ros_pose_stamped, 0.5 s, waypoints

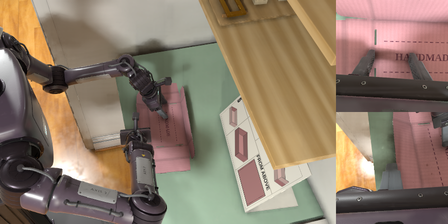R 423 78 30, 19 72 -67, 97 -26 0, 0. L 568 140 17, 41 -13 -90, -31 -95 0, 64. Base. Camera 259 -675 1215, 21 54 -81, 93 -36 1
right_pose: {position: {x: 0.4225, y: 0.0775, z: 0.0301}, orientation: {x: -0.725, y: -0.556, z: -0.322, w: 0.249}}
right_gripper: {position: 0.0000}
left_pose: {position: {x: 0.5675, y: 0.1404, z: 0.0168}, orientation: {x: 0.963, y: -0.154, z: 0.220, w: 0.035}}
left_gripper: {position: 0.0644}
base: {forward: 0.0000, left: 0.0000, turn_left: 0.000}

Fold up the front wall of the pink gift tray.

right_pose: {position: {x: 0.4537, y: 0.0701, z: 0.0535}, orientation: {x: -0.726, y: -0.554, z: -0.324, w: 0.246}}
left_pose: {position: {x: 0.5657, y: 0.1413, z: 0.0071}, orientation: {x: 0.964, y: -0.157, z: 0.212, w: 0.035}}
left_gripper: {position: 0.0650}
base: {forward: -0.0001, left: 0.0000, turn_left: 0.000}
